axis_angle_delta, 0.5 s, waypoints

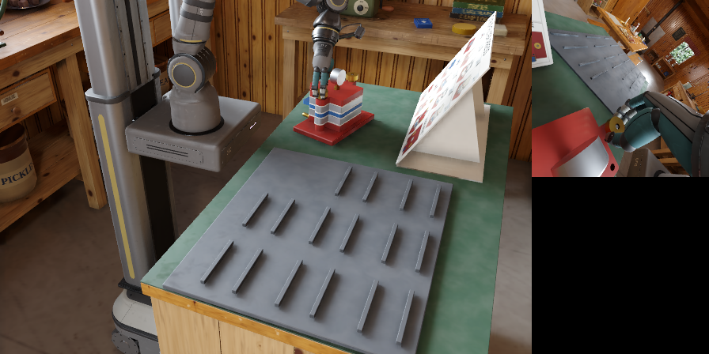R 396 45 123, 0 0 -100, 5 -100 0, 23, tips 13 21 104, 19 56 105, 4 57 106. Base. Camera 728 -1112 657, -32 77 -55, 92 38 -1

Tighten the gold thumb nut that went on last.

position: -0.1 0.0 0.0; rotation: -0.01 0.00 -1.00 10.2; gripper: 0.8; thumb: 0.3 2.6 -1.0; index: -0.2 -1.9 -0.7; middle: 0.0 -1.1 -0.4
